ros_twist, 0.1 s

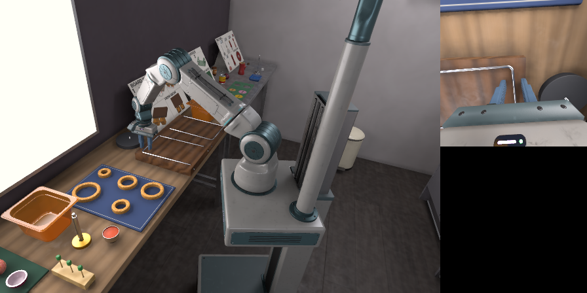R 514 -374 57, 0 0 -100, 94 -35 0, 32. Base. Camera 256 780 833, -7 -83 -55, -100 4 7

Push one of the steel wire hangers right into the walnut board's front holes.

twist: {linear: {x: -0.002, y: -0.005, z: -0.004}, angular: {x: 0.00, y: 0.00, z: 0.00}}
gripper: {position: 0.000}
cmd_vel: {linear: {x: 0.000, y: 0.000}, angular: {z: 0.00}}
